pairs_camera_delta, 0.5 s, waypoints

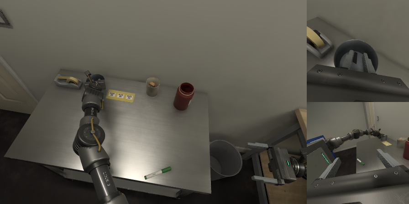R 360 213 619, -99 -13 8, 15 -79 60, 110. L -353 -128 1057, -25 -37 90, 97 -17 20, 29. Camera 876, 8 -56 -83

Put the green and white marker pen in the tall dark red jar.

R: position x=+0 y=+0 z=-1 | L: position x=+26 y=+10 z=-101 rotation rx=-0.2 ry=+0.1 rz=-0.2 grip=+40
